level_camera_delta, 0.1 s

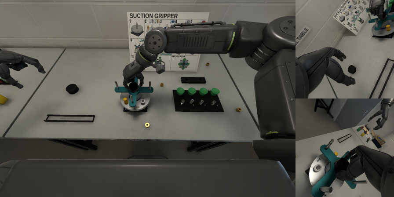R -58 363 298, 2 100 1, -98 3 -22, 28, tips 13 11 105, 13 67 105, 6 36 56, -8 34 50, -18 33 46. L -398 271 258, 0 100 0, -42 0 -91, 64, tips 12 -1 105, 20 -78 105, 5 -78 105, -9 -34 56, -18 -33 50. Base. Head 0 57. Camera 493, 0 84 54, 100 0 0

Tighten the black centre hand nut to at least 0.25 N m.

R498499498498455503501t500500500i500500500m500500505r500500501l500500503 L499500499500500500501t500500500i500500500m500500500r500500500l500500500 B500500500
